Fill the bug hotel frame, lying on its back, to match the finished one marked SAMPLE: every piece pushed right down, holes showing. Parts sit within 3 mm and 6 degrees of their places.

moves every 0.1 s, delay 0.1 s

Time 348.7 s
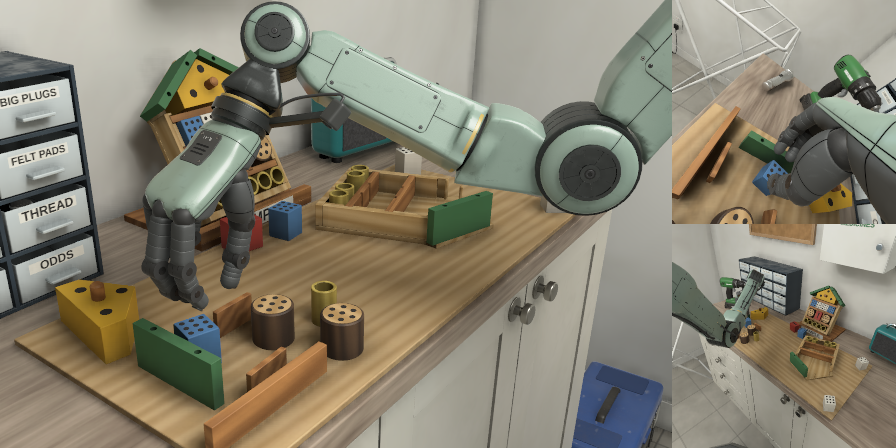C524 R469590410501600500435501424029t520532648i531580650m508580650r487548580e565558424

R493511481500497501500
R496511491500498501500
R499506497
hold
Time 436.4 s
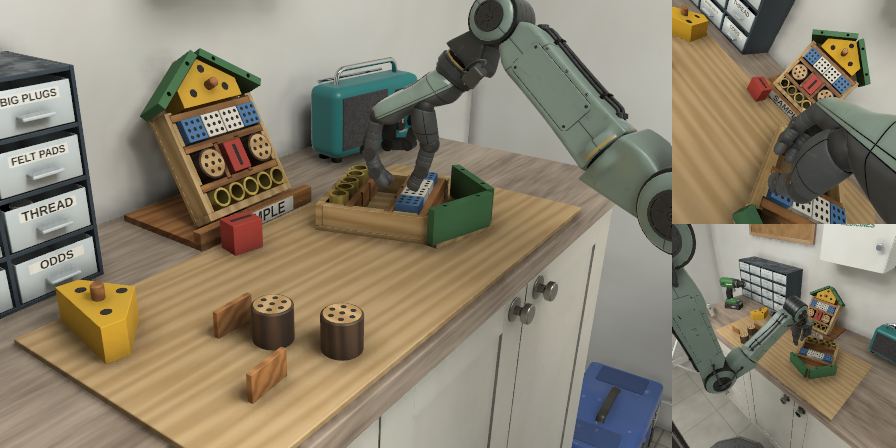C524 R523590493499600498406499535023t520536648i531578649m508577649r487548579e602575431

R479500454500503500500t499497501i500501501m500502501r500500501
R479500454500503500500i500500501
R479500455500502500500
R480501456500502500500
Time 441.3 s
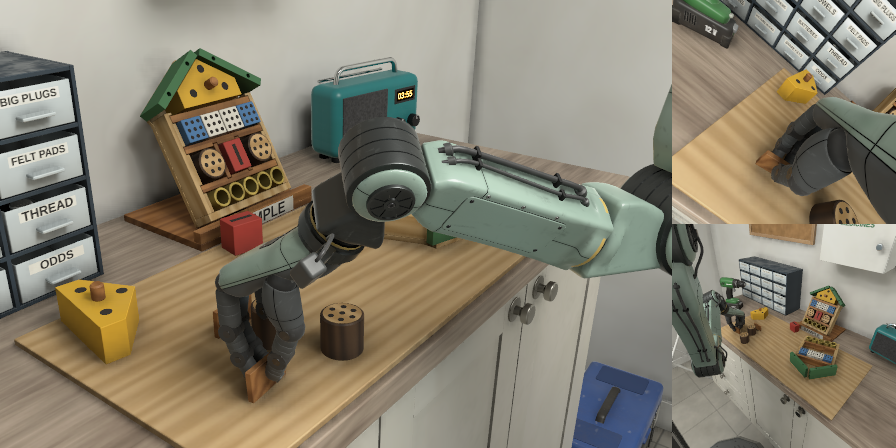C524 R484608402500600500415500553003t519545648i531566650m508568650r487548573e590573419

hold
R500497501r500501497
R501487501
R502477504500501500500
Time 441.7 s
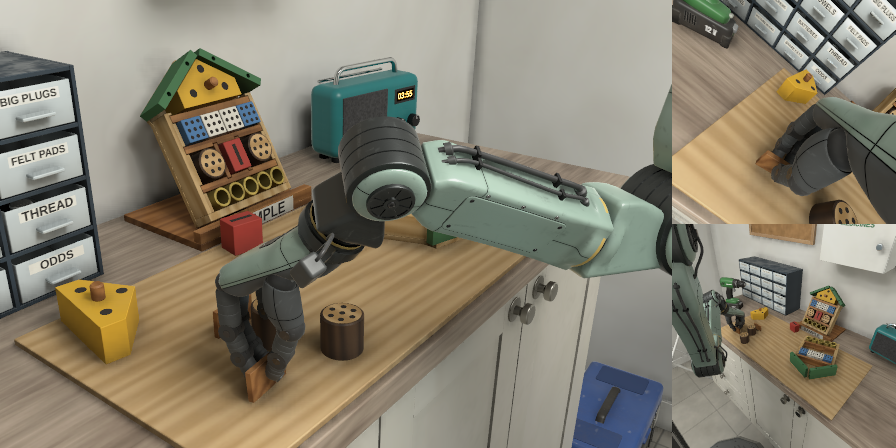C524 R484607402500600500415500553003t519545648i531566650m508568650r487550569e590573419

R504468513500503500500r500502499
R507465524500506500500
R511470535501509499500
R514479544501512498500
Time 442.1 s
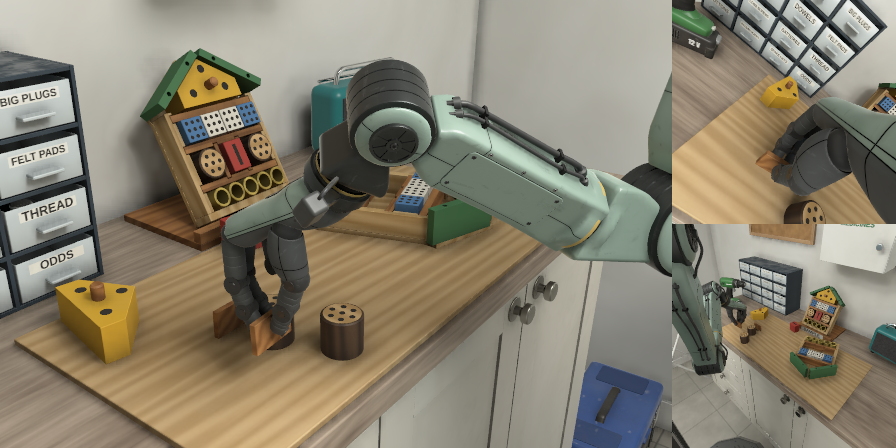C524 R486595408499600500418500557003t519545648i531566650m508568650r487552568e588573419

R515487548501514499500
R516492550502516499500
R516496550502517498500
R516499550501518498500
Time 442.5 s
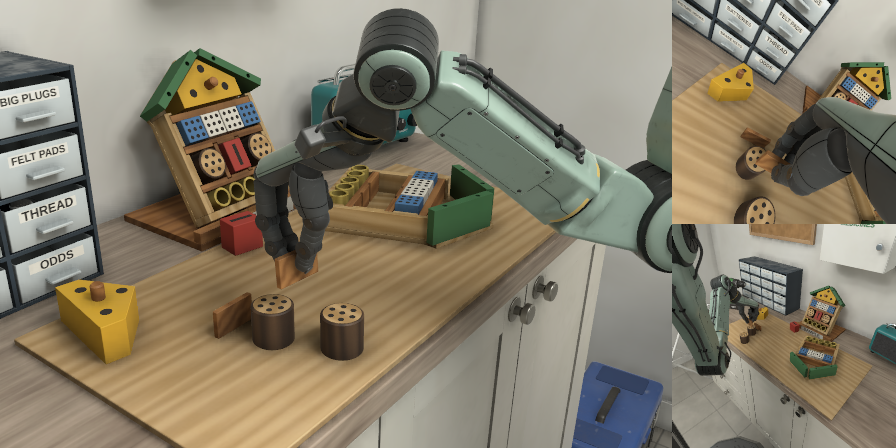C524 R493587431501600501433500574003t519545648i531566650m508568650r487552568e589573423

R516500551501519498500
R516500551502520498500
R516500551502520498500
R516500551502520498500
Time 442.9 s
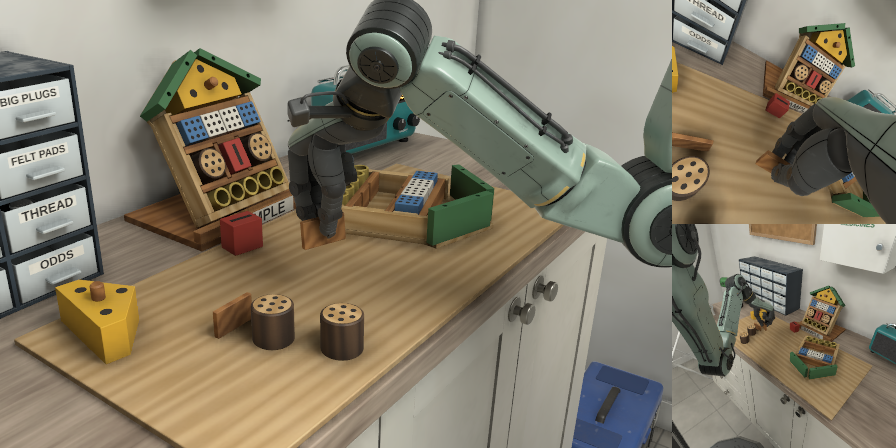C524 R498587451504600501454501589003t519545648i531566650m508568650r487552568e588573425

R516500551502520498500
R516500550501519498500
R516501551501519498500
R516500552502519498500
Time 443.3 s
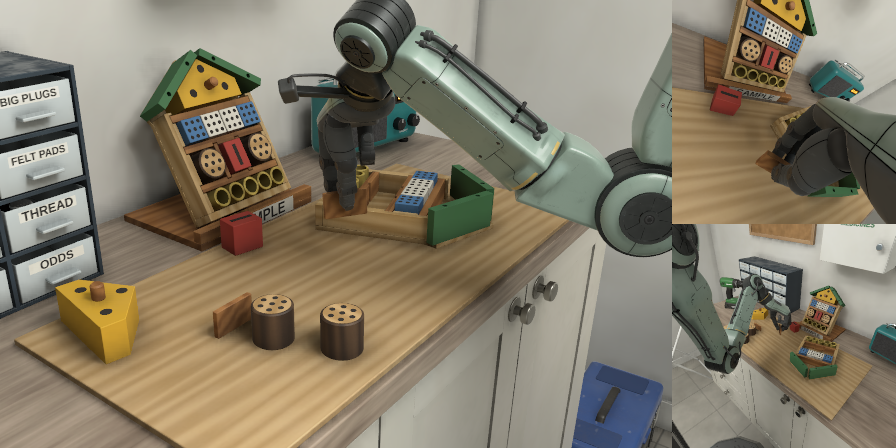C524 R506587476507600500486501599003t519545648i531566650m508568650r487552568e583572432

R516500551501518498500
R516500551501517498500
R516502551501515498500
R515504548501514499500
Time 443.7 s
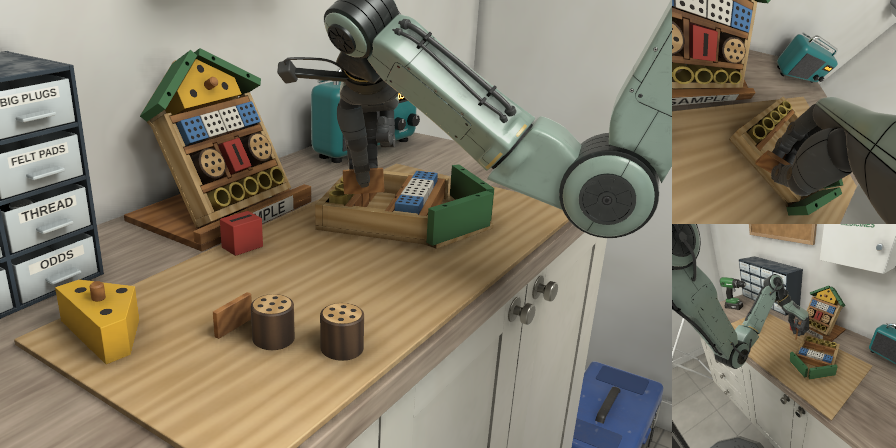C524 R511587496509600498509501600003t519545648i531566650m508568650r487552568e578570438

R513509541501511499500
R510513531501508499500
R506515518
R503514508501502500500
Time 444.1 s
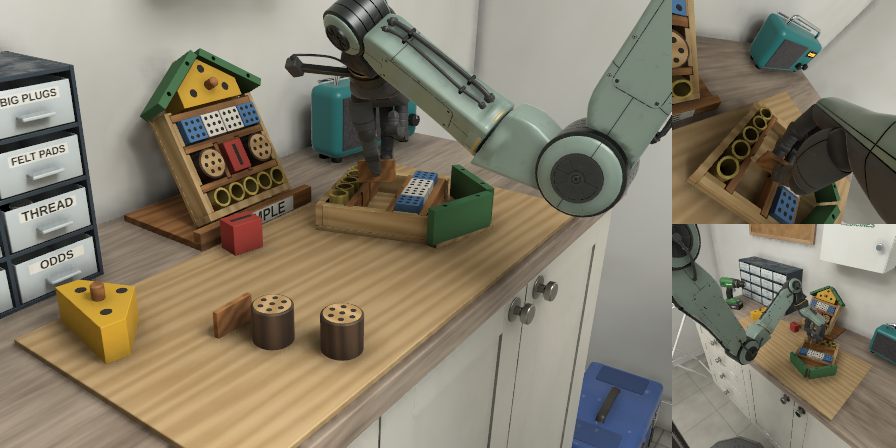C524 R517592515510599496527501596003t519545648i531566650m508568650r487552568e575568445

R501508503
R500503501
R500501500501500500500
hold
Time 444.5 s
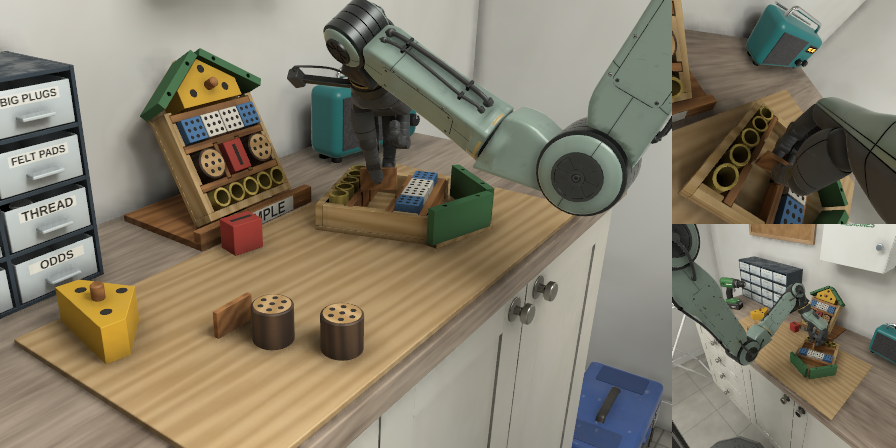C524 R517595516510599497528500596003t519545648i531566650m508568650r487552568e575568445

R500500499501500500500
R500500498504502500500
R500501498506504499500
R500502498
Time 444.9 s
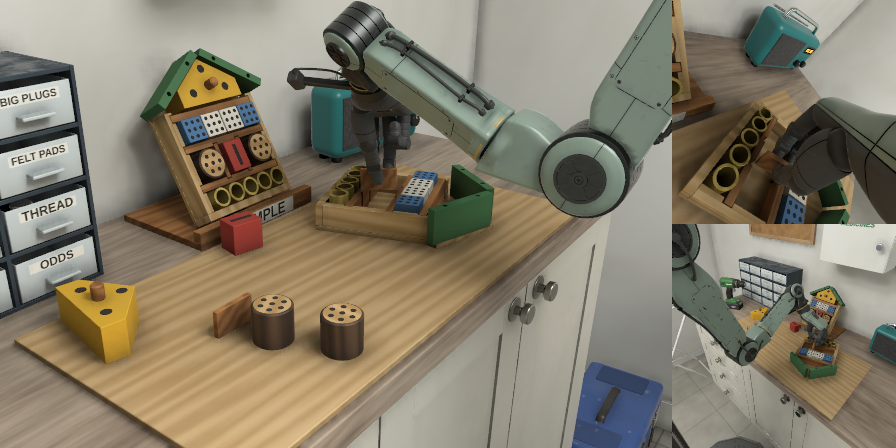C524 R517595516510600500529498596003t519545648i531566650m508568650r487552568e576568444

R499503499
R500505500
R500505501
R499504501
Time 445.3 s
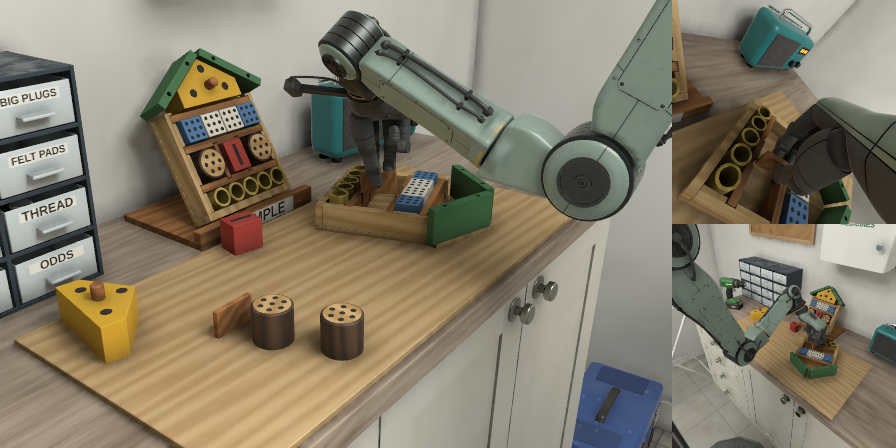C524 R517596516510599503531494595003t519545648i531566650m508568650r487552568e576569443

R498502501500500501500
R500501500502500505500
R503502499503500509500
R504503498502500508500
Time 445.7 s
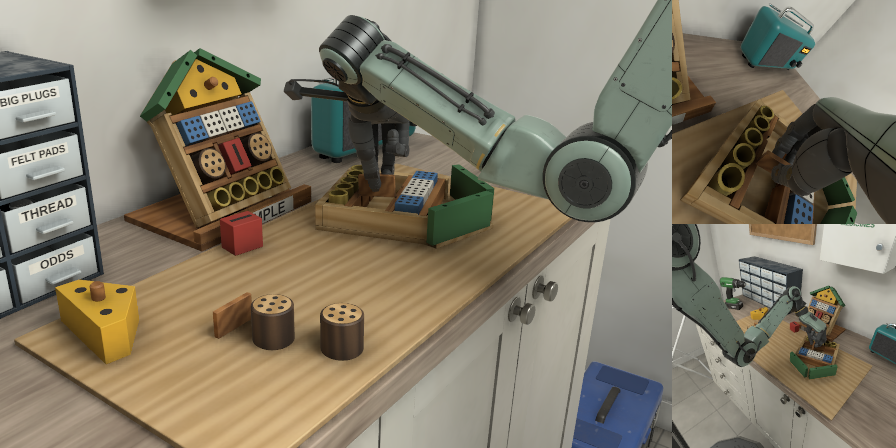C524 R516598516507600504531494595003t519545648i531566650m508568650r487552568e577569443

R502504499
R501506499
R500507500
R499506500
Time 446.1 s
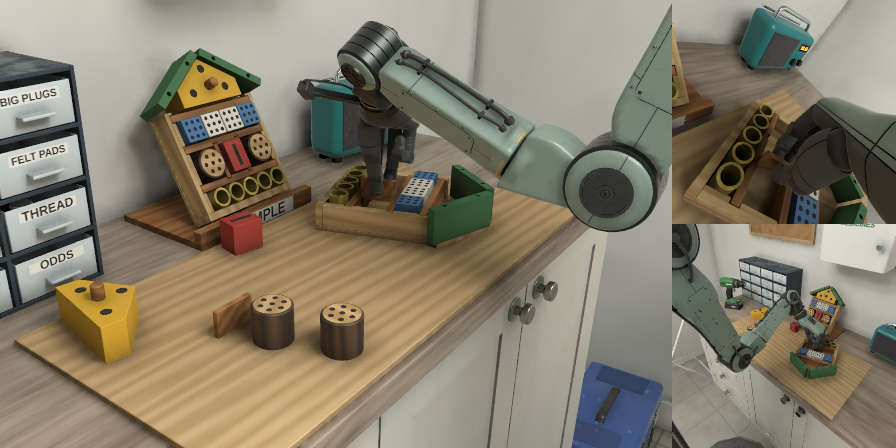C524 R517600516500600505532495595003t519545648i531566650m508568650r487552568e582571441

R500505500
R501505500
R500506500
R500506500
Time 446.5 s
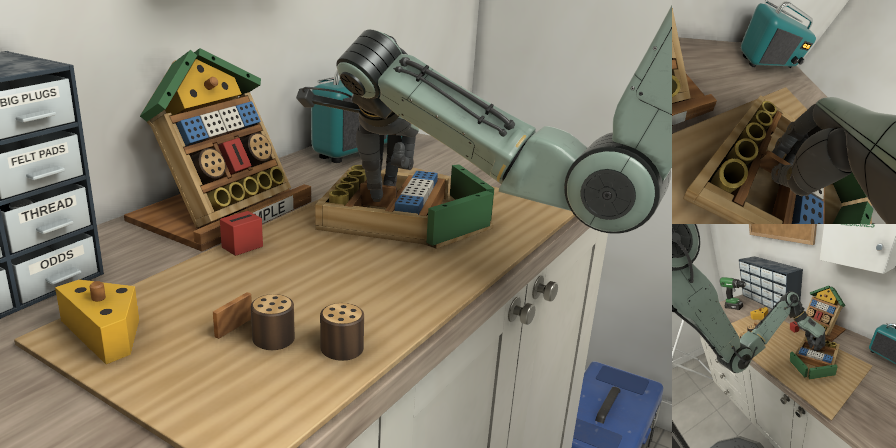C524 R517602516500600505532495595003t519545648i531566650m508568650r487552568e582571440

R500505500
R500505500
R500506500
R500506500
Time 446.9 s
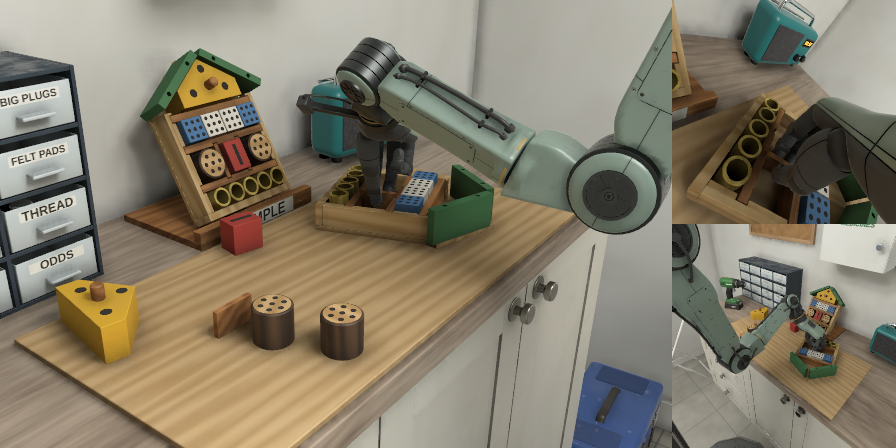C524 R517605516500600505532495595003t519545648i531566650m508568650r487552568e583571440

R500504500
hold
hold
Rt501512496i499494498m500494497
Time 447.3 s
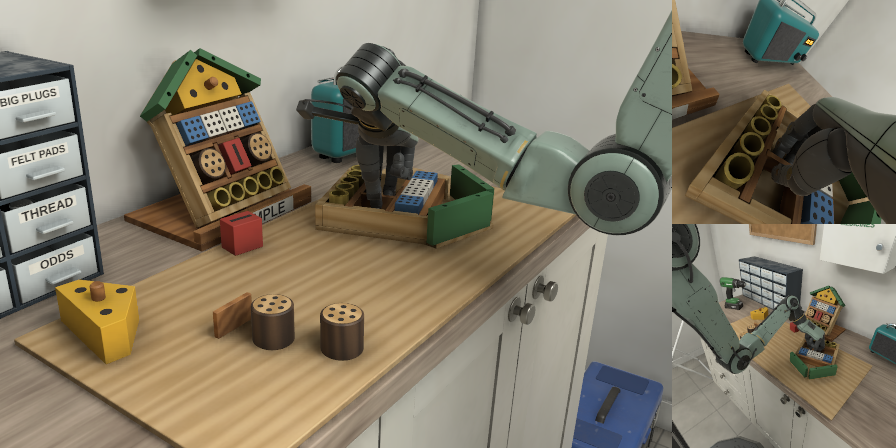C524 R517606516500600505532495595003t519545648i531566650m508567649r487552568e583571440

Rt500503499i500498499m500498499
Rt500499500i500501500m500501500
hold
Ri500501500m500501500
